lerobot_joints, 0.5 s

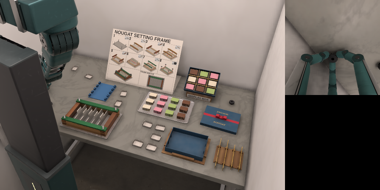R joints -71 35 46 -23 -43 -141, 281 517 17, -1 7 -100, -72 -70 -4, 23, tips 0 -19 152, 18 10 151, -17 10 152. Torso joints 796. Base. Camera -445 -698 1012, 63 45 -63, 57 -82 0
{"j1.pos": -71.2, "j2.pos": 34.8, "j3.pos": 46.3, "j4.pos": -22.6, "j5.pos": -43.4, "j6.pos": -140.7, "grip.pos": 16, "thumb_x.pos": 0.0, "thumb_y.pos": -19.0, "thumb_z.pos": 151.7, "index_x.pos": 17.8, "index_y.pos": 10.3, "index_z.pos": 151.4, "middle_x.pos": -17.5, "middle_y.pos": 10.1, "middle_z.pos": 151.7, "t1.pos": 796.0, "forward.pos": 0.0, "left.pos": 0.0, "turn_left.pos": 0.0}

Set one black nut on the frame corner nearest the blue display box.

{"j1.pos": -68.9, "j2.pos": 30.5, "j3.pos": 63.9, "j4.pos": -17.0, "j5.pos": -55.8, "j6.pos": -149.0, "grip.pos": 6, "thumb_x.pos": 0.0, "thumb_y.pos": -14.4, "thumb_z.pos": 150.2, "index_x.pos": 11.4, "index_y.pos": 6.6, "index_z.pos": 148.9, "middle_x.pos": -11.3, "middle_y.pos": 6.6, "middle_z.pos": 149.1, "t1.pos": 796.0, "forward.pos": -0.2, "left.pos": 0.0, "turn_left.pos": 0.0}
